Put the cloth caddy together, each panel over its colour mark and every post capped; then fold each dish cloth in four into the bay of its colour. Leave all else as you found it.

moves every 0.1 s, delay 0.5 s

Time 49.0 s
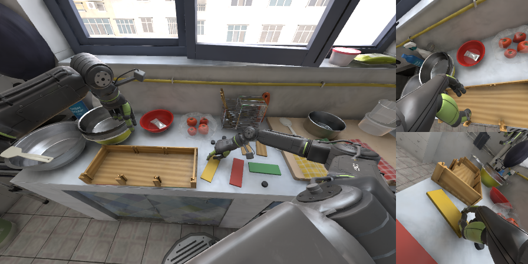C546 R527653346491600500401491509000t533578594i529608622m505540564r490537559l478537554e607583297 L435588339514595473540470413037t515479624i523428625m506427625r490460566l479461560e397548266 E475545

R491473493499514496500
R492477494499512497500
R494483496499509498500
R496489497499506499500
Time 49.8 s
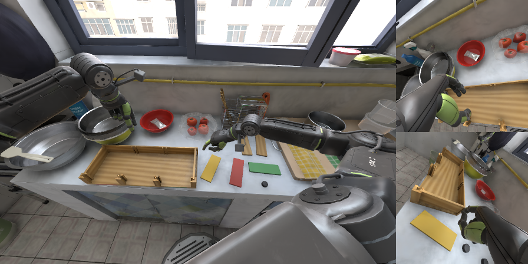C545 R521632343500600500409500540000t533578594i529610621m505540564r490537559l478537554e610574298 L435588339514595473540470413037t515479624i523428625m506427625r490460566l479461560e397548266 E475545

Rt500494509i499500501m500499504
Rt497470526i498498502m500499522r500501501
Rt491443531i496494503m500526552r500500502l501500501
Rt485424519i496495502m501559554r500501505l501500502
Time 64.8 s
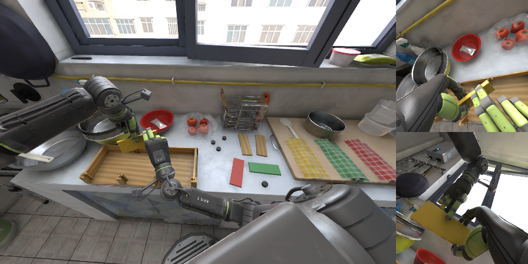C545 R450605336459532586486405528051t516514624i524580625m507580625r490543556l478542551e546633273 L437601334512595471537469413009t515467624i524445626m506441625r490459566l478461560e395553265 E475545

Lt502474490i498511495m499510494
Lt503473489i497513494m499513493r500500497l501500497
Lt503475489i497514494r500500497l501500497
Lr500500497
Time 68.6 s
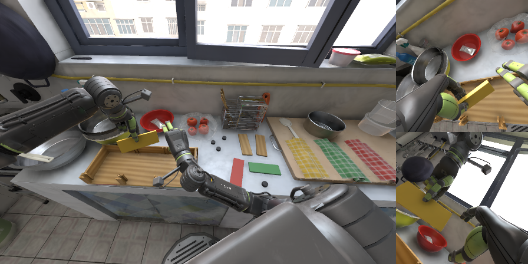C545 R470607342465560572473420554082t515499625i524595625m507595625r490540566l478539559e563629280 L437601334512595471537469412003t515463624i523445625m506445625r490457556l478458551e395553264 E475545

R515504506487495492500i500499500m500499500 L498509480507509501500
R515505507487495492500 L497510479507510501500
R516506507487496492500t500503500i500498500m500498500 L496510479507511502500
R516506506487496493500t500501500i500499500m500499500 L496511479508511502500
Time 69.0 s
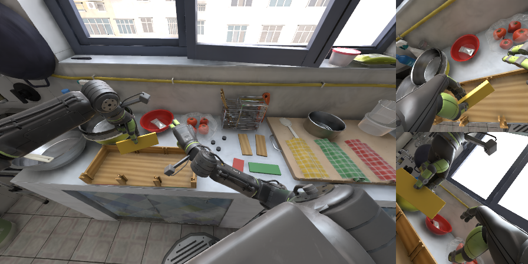C545 R477609345469576557461435566081t515499625i524595625m506595625r490540566l478539559e569623290 L436602332510596474533472410003t515463624i523445625m506445625r490457556l478458551e390555260 E475545

R518507505488495493500t500502500i500498500m500498500 L496511479508510501500
R520508502489494492500t500499500i501500500m501500500 L496510479507510501500
R524511499490492492500i500499500 L497510481506509501500e488505477
R528513498492490493500 L497511484505508501500
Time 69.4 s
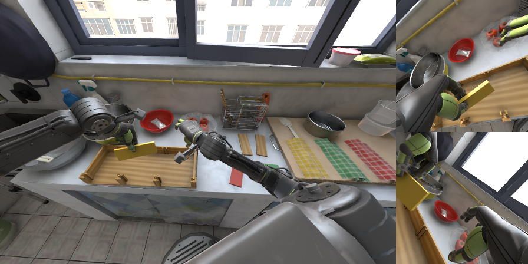C545 R485613348477590537449457574079t515500625i524594625m506594625r490540566l478539559e575616298 L435607323504599484518484403003t515463624i523445625m506445625r490457556l478458551e383558251 E475545

R532517497493489494500t500503500i499498500m500498500 L498511487504506500500
R533519496493488494500t500508500i500496500m499495500r500500498l501500499 L499512491503504500500
R533518495494487493500t500502500i500498500m499498500r500500501l501500500 L500513495
R532518494494488494500t500499500i500501500r500500501 L500512498
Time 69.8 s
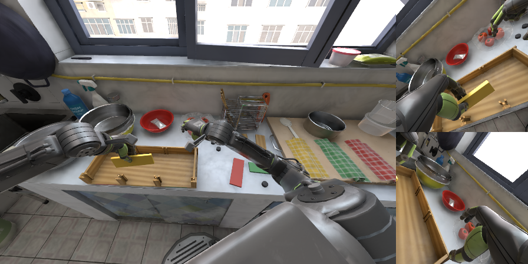C545 R492616349484596521439474575077t515501625i524592625m506593625r490540566l478539559e583608301 L433612316501600494505494400003t515463624i523445625m506445625r490457556l478458551e377562240 E475545

R530517495495489495500r500500501 L500511499
R525514495495490495500i500501500l500500501 L500509499
R518510495496493496500 L500507499
R512506496498496497500 L500504499
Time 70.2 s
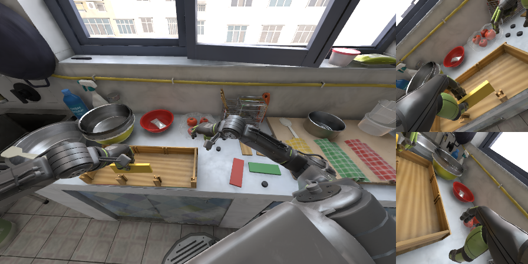C545 R506624347492599509425488565070t515505625i524589625m506590625r490540565l479539559e597598298 L432617312500600500497500400003t515463624i523445625m506445625r490457556l478458551e375565235 E475545

R506503498499497499500 L500502499
R502500499
hold
hold
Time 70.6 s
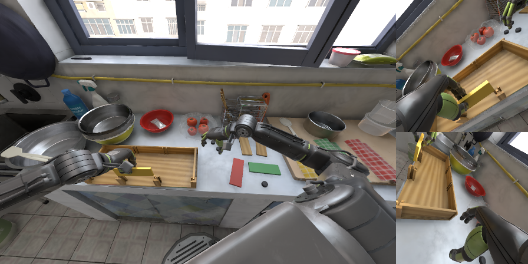C545 R518631345499600501415499553073t515503625i523591625m506590625r490540566l479539559e605590295 L432622312500600499497499400003t515463624i523445625m506445625r490457556l478458551e375568235 E475545

R500499499
hold
L499499499501501500500
hold
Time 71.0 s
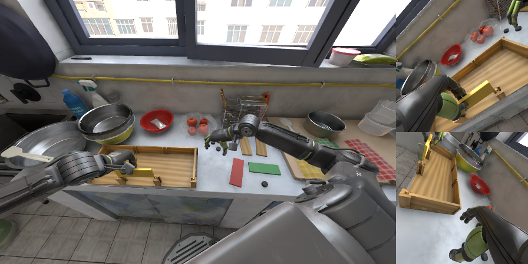C545 R520633345500600499413500550073t515503625i524591625m506590625r490540566l479539560e606589295 L432623312500600499497499400003t515463624i523445625m506445625r490457556l478458551e375568235 E475545

L499501499502502499500
L499501499502503499500
L498502498
L498502498501501500500
L499503499501501500500
L500503499
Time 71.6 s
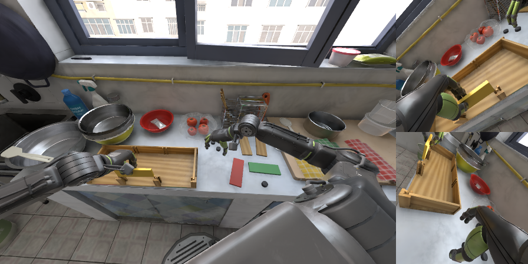C545 R521633345500600499413501550073t515503625i524591625m506590625r490540566l479539560e606589295 L432623312500600500496500400003t515463624i523445625m506445625r490457556l478458551e375569234 E475545

L500502499
L500501499
hold
Lt501476490
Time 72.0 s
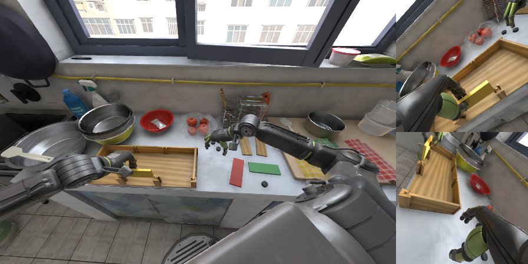C545 R521633345500600499413501550073t515503625i524591625m506590625r490540566l479539560e606589295 L432625312501600502493502400003t515463624i523445625m506445625r490457556l478458551e374569233 E475545

hold
hold
L500500499
L500501499
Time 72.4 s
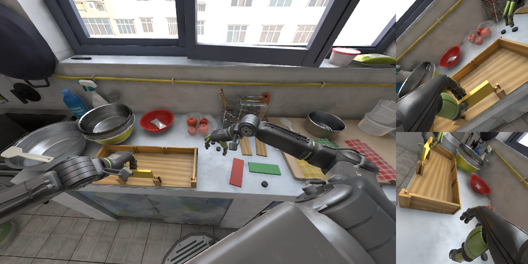C545 R521633345500600499413501550073t515503625i524591625m506590625r490540566l479539560e606589295 L432626312501600503492503400003t515463624i523445625m506445625r490457556l478458551e374570233 E475545

L500503499
L500503499
L500503499
L500503499
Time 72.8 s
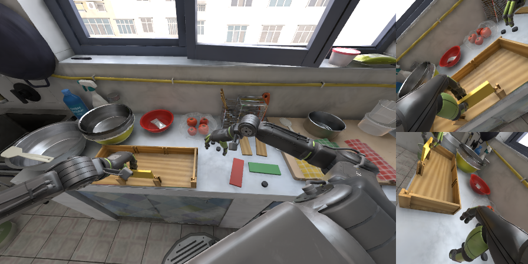C545 R521633345500600499413501550073t515503625i524591625m506590625r490540566l479539560e606589295 L432626312501600503493503400003t514463624i523445625m506445625r490457556l478458551e374570233 E475545

L500503499
L500503499
L500502499
L499502499
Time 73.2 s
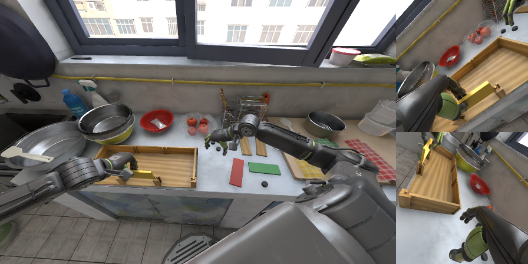C545 R521633345500600499413501550073t515503625i524591625m506590625r490540566l479539560e606589295 L432628312501600503493503400003t514463624i523445625m506445625r490457556l478458551e375571233 E475545

hold
hold
hold
L500501499
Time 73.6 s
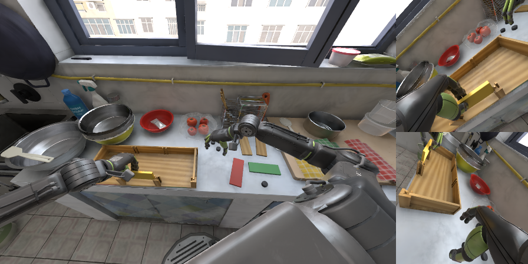C545 R520633345500600499413500550073t515503625i524591625m506590625r490540566l479539560e606589295 L432629312500600502493503400003t515463624i523445625m506445625r490457556l478458551e375572233 E475545

L500503499
L500506499
L500507499
L500508499
L500509499e500502500
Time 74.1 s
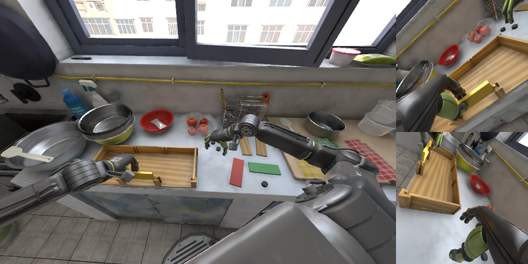C545 R521633345500600499413500550073t515503625i524591625m506590625r490540566l479539560e606589295 L432630312501600503493503400003t515463624i523445625m506445625r490457556l478458551e375572233 E475545

L499510499
L499509499
L500509498
L500508498
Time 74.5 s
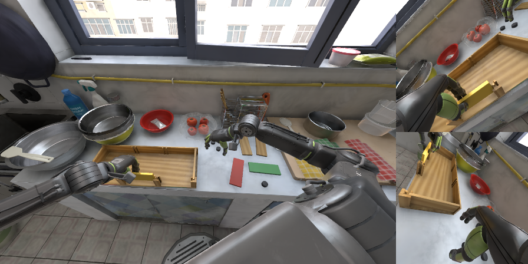C545 R521633345500600499413501550073t515503625i524591625m506590625r490540566l479539560e606589295 L432633312501600503493503400003t515463624i523445625m506445625r490457556l478458551e375574233 E475545

L500507499
L500505499
L500504499
L500503499
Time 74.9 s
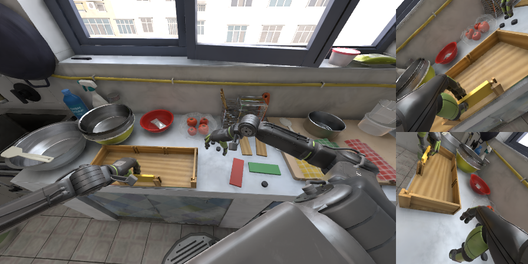C545 R521633345500600499413501550073t515503625i524591625m506590625r490540566l479539560e606589295 L432637312501600502493503400003t515463624i523445625m506445625r490457556l478458551e376576233 E475545

hold
L500501499
hold
hold
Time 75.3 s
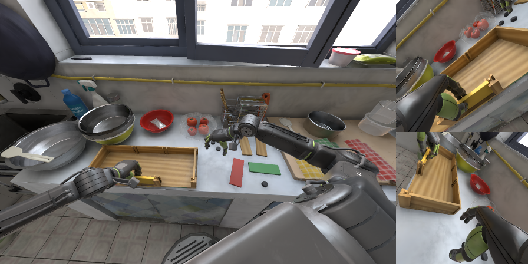C545 R521633345500600499413501550073t515503625i524591625m506590625r490540566l479539560e606589295 L432641312501600503493503400003t515463624i523445625m506445625r490457556l478458551e376577233 E475545

L499502499
hold
L499503499m499511494
L499504499
L499504499
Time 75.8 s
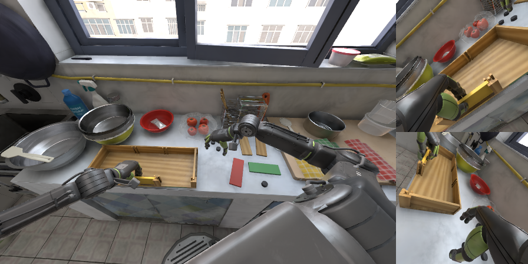C545 R520633345500600499413500550073t515503625i524591625m506590625r490540566l479539560e606589295 L432641312501600503492503400003t514464624i523445625m506446625r490457556l478458551e376578233 E475545

L499504499500500500500
hold
hold
L499503499
L499501499
L499500499
L499499499
L499497499
L499496499
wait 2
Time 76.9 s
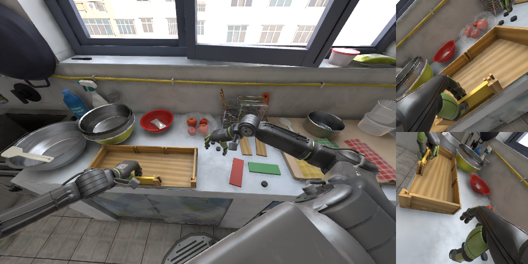C545 R520633345500600499413500550073t515503625i524591625m506590625r490540566l479539560e606589295 L432641312501600503492503400003t514464624i523445625m505446624r490457556l478458551e376578233 E475545

hold
hold
L499498499
hold
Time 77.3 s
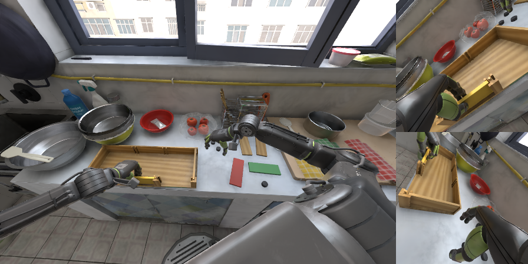C545 R521633345500600499413501550073t515503625i524591625m506590625r490540566l479539560e606589295 L432641312501600503492503400003t514464624i523445625m505446624r490457556l478458551e376577233 E475545

hold
L498499499
Li498514494m501510495
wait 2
L499500499
L500502499
L500503499
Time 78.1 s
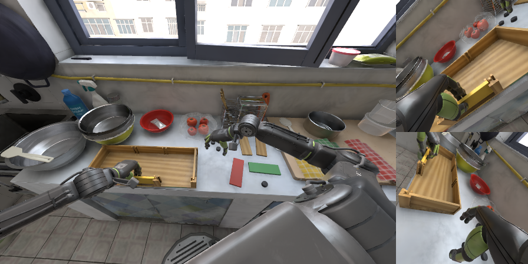C545 R521633345500600499413501550073t515503625i524591625m506590625r490540566l479539560e606589295 L432640312501600503492503400003t514464624i523445625m505446625r490457556l478458551e376577233 E475545

L500503499
L500502499
hold
hold
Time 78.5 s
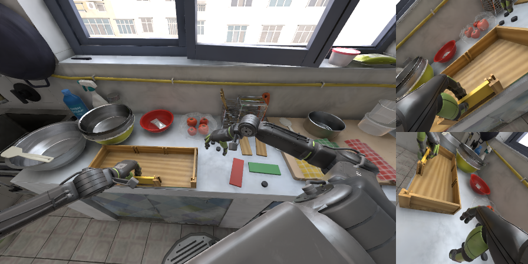C545 R521633345500600499413501550073t515503625i524591625m506590625r490540566l479539560e606589295 L431641312501600503493503400003t515464624i523445625m507446625r490457556l478458551e376577233 E475545

Lt501487495i499507497m499506497
Lt500499500i500500501m500501500
Lt500502500i500498500m500498500
Lt500504500i500496500m500495500
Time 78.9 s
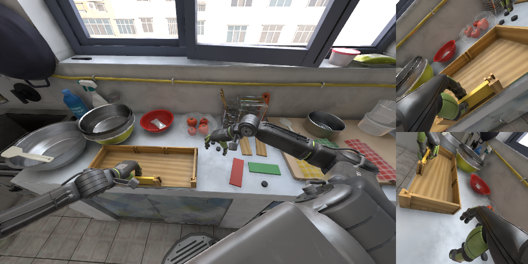C545 R520633345500600499413500550073t515503625i524591625m506590625r490540566l479539560e606589295 L431641312501600503493503400003t515464624i524445625m507446625r490457556l478458551e376578233 E475545

Lt500509500i500489500m500487500r500501502l500501501
Lt500514500i500485500m500485500r500503503l500500503
Lt500509500i500489500m499489500r500502506l500501504
Lt500503500r500501504
Lr500500503l501502505
Lr500500502l501502503
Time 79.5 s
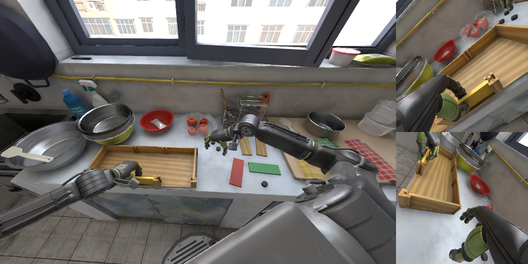C545 R521633345500600499413501550073t515503625i524591625m506590625r490540566l479539560e606589295 L431642312501600503493503400014t515469624i524440625m507440625r490458556l478458551e376578233 E475545

Lr500500502l501501503
Lr500500502
Lr500500502
Lr500500502l500500501
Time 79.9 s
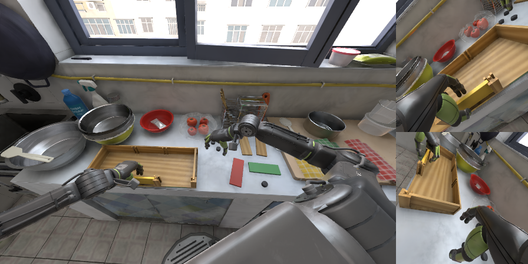C545 R521633345500600499413500550073t515503625i524591625m506590625r490540566l479539560e606589295 L432642312501600503492503400033t515478624i524429625m506429625r490460562l478460556e376578233 E475545

hold
R502499498 L500497499
R505500498 L500494499
R511501496500498500500i500499500 L500489499
R518502494500496500500 L500483498
R525503492501495500500t500502500i500499500m500498500 L501476500e497485503
R529503491501494500500t500507500i500497500m500496500r500500498l500500498 L501472502499499500500
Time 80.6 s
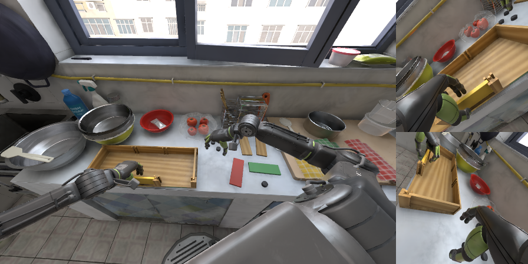C545 R521633345500600499413501550073t515503625i524591625m506590625r490540566l479539560e607589294 L432642312501600503492503400033t515477624i524429625m506429625r490460566l479461560e376578233 E475545

R531503490500494501500t500502500i500498500m500498500r500500499l500500499 L501469507497496499500
R530504491500494501500t500499500i501500500m500501500r500500501l500499500e505423507 L501466513495493499500
R529505492500493500500i500501500m500501500r500500501l500500501 L502462519493491499500
R531504494500494500500 L503461523491489499500
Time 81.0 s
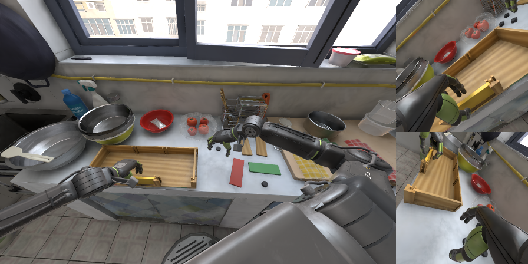C545 R528634343500600500411500546072t515503625i523590625m506590625r490540566l479539560e613580291 L432635312501600503493503400033t515477624i524429625m506429625r490460566l479461560e375574233 E475545

R528505494500496501500 L503460524491488499500
R522506494501497501500 L503460524491487499500
R515509494500497500500e502499497 L503460524491487499500e521474531
R508512496e502511499 L503461524491487499500e524473530
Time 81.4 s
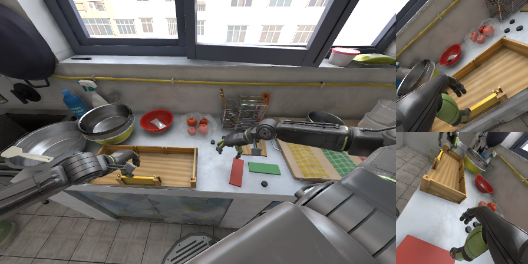C545 R541637339500600500407500537069t515505625i524589625m506589625r490540566l479539559e616551292 L432621317502600496502496400033t515477624i524429625m506429625r490460566l479461560e377567241 E475545

R503514498e502516500 L501463523491488499500
R500513498500499500500 L501468519492490499500
R500509498 L500474514494492499500
R499505498 L500483508496494500500
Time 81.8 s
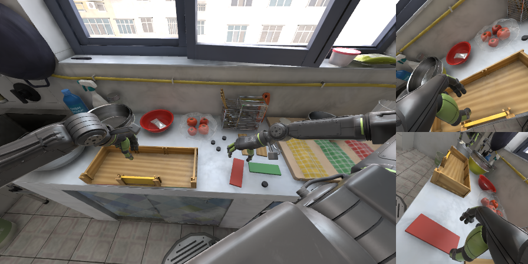C545 R551640338499600500405499532070t515505625i524589625m506589625r490540566l479539560e616545290 L434604328506598483520482404033t515477624i524429625m506429625r490460566l479461560e384557254 E475545

R499502498 L500490504
L500495501500499500500
L499498499
hold
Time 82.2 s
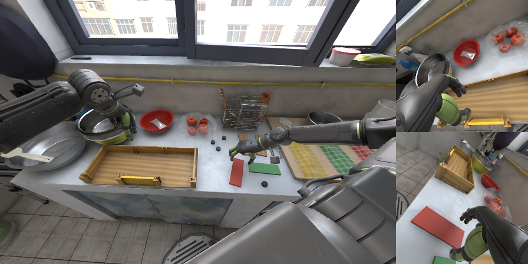C546 R552645337499600500405499531070t515505625i524589625m506589625r490540566l479539560e617550290 L435591335511596473533471410033t515477624i524429625m506429625r490460566l479461560e394548264 E475545

hold
hold
hold
R499498499 L499500499
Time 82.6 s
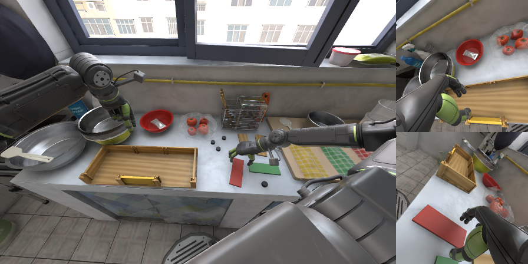C545 R552647337499600500405499531070t515505625i524589625m506589625r490540566l479539560e617551290 L435588337512595471537469412033t515477624i524429625m506429625r490460566l479461560e396546266 E475545

R498498499
hold
L499499498
hold
R500499499
R499501499t500504500i500497500m500497500r500500499l500500499
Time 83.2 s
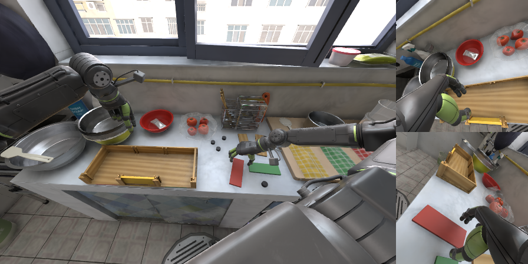C545 R552646337499600500405499531070t515505625i524589625m506589625r490540566l479539560e617551290 L435588337512595471537469412033t515477624i524429625m506429625r490460566l479461560e396547266 E475545

R499503499t500502500i500498500m500498500r499500500l501500500
R498506498t500507500i500496500m500496500r500500499
R498507498t500499500i500499500m501500500r500500501l500500501
R499507499t500499500
R499506499i500501500m500501500
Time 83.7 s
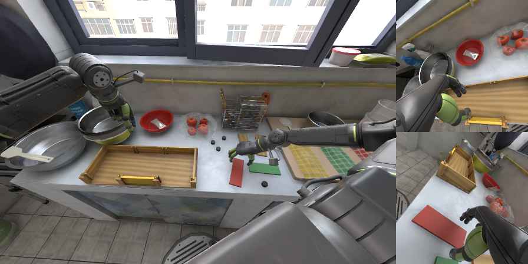C545 R551647337499600500405499531068t515505625i523588625m506588625r490540566l478539559e617552290 L435588337512595471537469412033t515477624i524429625m506429625r490460566l479461560e396547265 E475545

R499506499
R500504499
R500503499
R500502498
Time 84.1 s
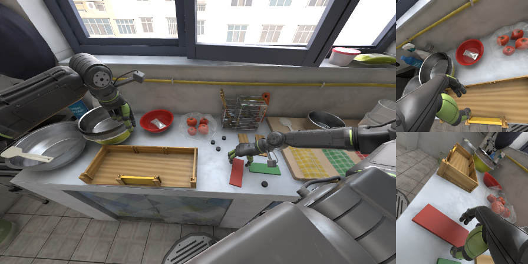C545 R551650337499600500405499531064t515508625i523586625m507586625r490540566l479539560e617555290 L435588337512595471537469412033t515477624i524429625m506429625r490460566l479461560e396547265 E475545

hold
hold
hold
Rt500504500i500495500m500495500
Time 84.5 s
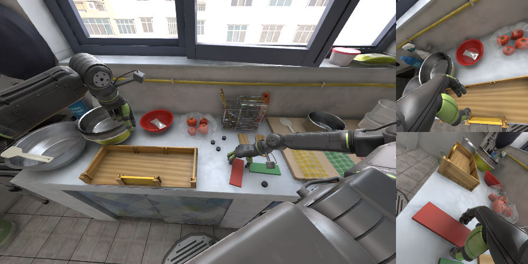C545 R551653337499600500405499531065t515507625i523586625m506586625r490540566l478539560e617558290 L435588337512595471537469412033t515477624i524429625m506429625r490460566l479461560e396547265 E475545

hold
R499501499t500504500i500495500m500495500
Rt500504500i500495500m500495500
Ri500495500m500495500
Rt500499500i500495500m500495500
Ri500495500m500495500
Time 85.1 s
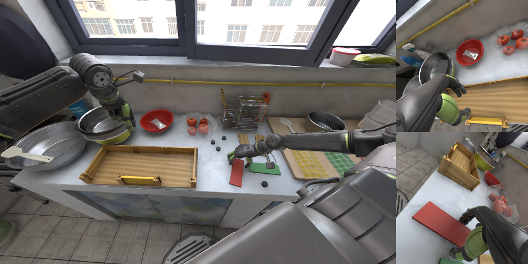C545 R551653337499600500405499531062t515508625i523584625m506584625r490540566l478539560e617558290 L435588337512595471537469412033t515477624i524429625m506429625r490460566l479461560e396547266 E475545

Ri500495500m500495500
Rt500501500i500498500m500495500
Rm501500500
Rt500507500i500498500m500499500r500500499l501500499
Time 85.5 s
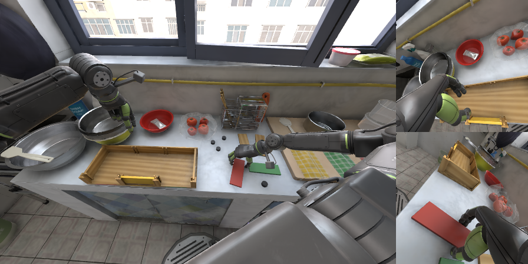C545 R551653337500600500405500531055t515508624i523577625m506577625r490540566l478539560e617558290 L435588337512595471537469412033t515477624i524429625m506429625r490460566l479461560e396547266 E475545

Rt500511500i500496499m500497499r500500497l501500497
Rt500512500i500495499m500496499
Rt500513500i499494499m500495499r500500497l501500497
Rr500500497l501500497
R499500498r500500497
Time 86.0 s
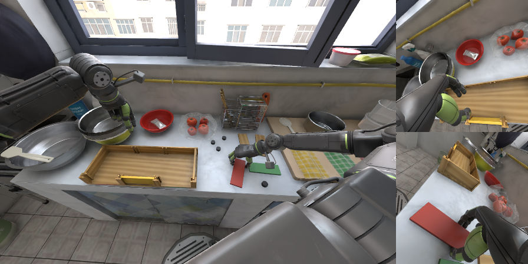C545 R551653337499600500405499531053t515506624i524575626m506574625r490540566l479539560e617558290 L435588337512595471537469412033t515477624i524429625m506429625r490460566l479461560e396547266 E475545

R499498498
R500496499t501512499r500500497l500500498
R500493499
R499491499
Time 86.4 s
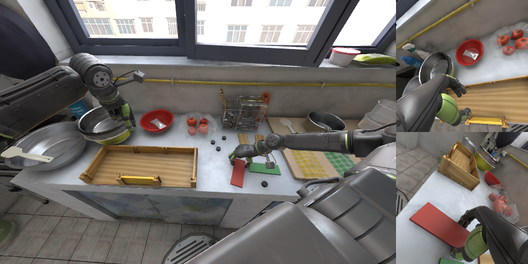C545 R551653337499600500405500531051t515508625i523574625m506573625r490540562l479539555e617558290 L435588337512595471537469412033t515477624i524429625m506429625r490460566l479461560e396547266 E475545

R499490499i500494499r500501498l500501498
R499490499
R500491499
R500492499m500495499r499501499l500501499
